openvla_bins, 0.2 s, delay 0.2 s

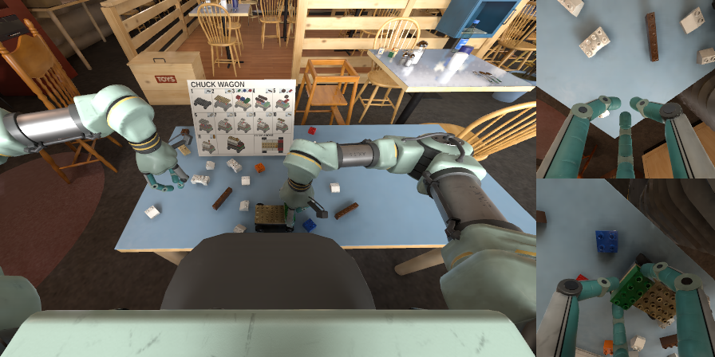R 79 104 574, 0 62 79, -99 10 -9, 47, tips 0 -18 140, 37 10 145, -37 6 145. L -279 16 536, 0 62 78, 97 18 -14, 16, tips 0 16 146, 14 -8 146, -13 -8 147. Base. Head 0 52. Camera 1292, 0 -62 -79

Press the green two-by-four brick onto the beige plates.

128 128 128 128 128 128 33 128 123 130 133 129 130 123 128 130 128 128 128 128 128 128 29 128 128 128 128 128 128 128 128 128 128 128 128 128 128
